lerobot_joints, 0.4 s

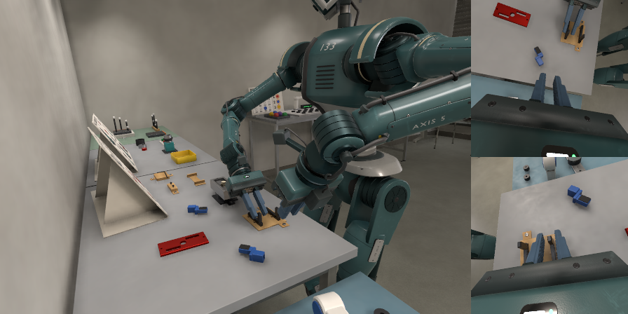R joints 59 20 -98 90 -83 32 -50, 361 111 43, -14 75 -65, 98 19 1, 22. L joints 58 88 -77 111 117 -56 110, 369 324 155, 10 -57 -82, -98 -20 1, 16. Torso joints 474. Base. Camera 584 782 421, -23 -93 -28, -96 26 -7
{"right_j1.pos": 59.4, "right_j2.pos": 20.0, "right_j3.pos": -97.7, "right_j4.pos": 89.7, "right_j5.pos": -82.9, "right_j6.pos": 31.6, "right_j7.pos": -49.7, "right_grip.pos": 20, "left_j1.pos": 58.4, "left_j2.pos": 88.1, "left_j3.pos": -77.4, "left_j4.pos": 110.7, "left_j5.pos": 117.0, "left_j6.pos": -56.4, "left_j7.pos": 109.6, "left_grip.pos": 15, "t1.pos": 474.0, "forward.pos": 0.0, "left.pos": 0.0, "turn_left.pos": 0.0}

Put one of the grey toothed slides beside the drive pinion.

{"right_j1.pos": 59.4, "right_j2.pos": 20.1, "right_j3.pos": -97.8, "right_j4.pos": 89.8, "right_j5.pos": -83.0, "right_j6.pos": 31.5, "right_j7.pos": -49.6, "right_grip.pos": 0, "left_j1.pos": 58.4, "left_j2.pos": 88.1, "left_j3.pos": -77.4, "left_j4.pos": 110.8, "left_j5.pos": 117.0, "left_j6.pos": -56.5, "left_j7.pos": 109.7, "left_grip.pos": 15, "t1.pos": 474.0, "forward.pos": 0.0, "left.pos": 0.0, "turn_left.pos": 0.0}
